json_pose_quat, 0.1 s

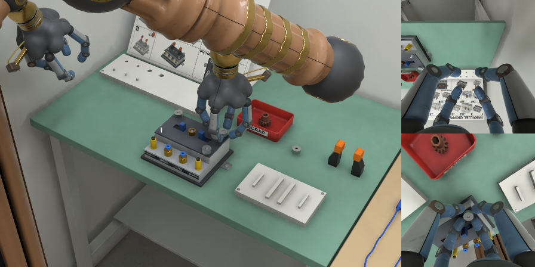R 572 -55 79, 0 0 -100, -95 -30 0, 29, tips 0 -25 179, 24 0 179, 0 24 179, -25 0 179. L 380 303 221, 46 7 -88, -72 61 -33, 50, tips 0 35 179, 35 0 179, 0 -35 179, -34 0 179. Base. Camera -348 -800 1102, 56 50 -66, 67 -74 0
{"right": {"position": [0.572, -0.055, 0.079], "rotation": [0.000, -0.806, 0.592, 0.001], "gripper": 0.029, "thumb": [0.000, -0.025, 0.179], "index": [0.024, 0.000, 0.179], "middle": [0.000, 0.024, 0.179], "ring": [-0.025, 0.000, 0.179]}, "left": {"position": [0.380, 0.303, 0.221], "rotation": [0.228, -0.433, 0.869, -0.076], "gripper": 0.050, "thumb": [0.000, 0.035, 0.179], "index": [0.035, 0.000, 0.179], "middle": [0.000, -0.035, 0.179], "ring": [-0.034, 0.000, 0.179]}, "base": [0.000, 0.000, 0.000]}

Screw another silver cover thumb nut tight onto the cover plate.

{"right": {"position": [0.571, -0.055, 0.078], "rotation": [0.000, -0.805, 0.594, 0.001], "middle": [0.000, 0.025, 0.179]}, "left": {"gripper": 0.049, "thumb": [0.000, 0.034, 0.178], "index": [0.035, 0.000, 0.178], "middle": [0.000, -0.034, 0.178], "ring": [-0.034, 0.000, 0.178]}}
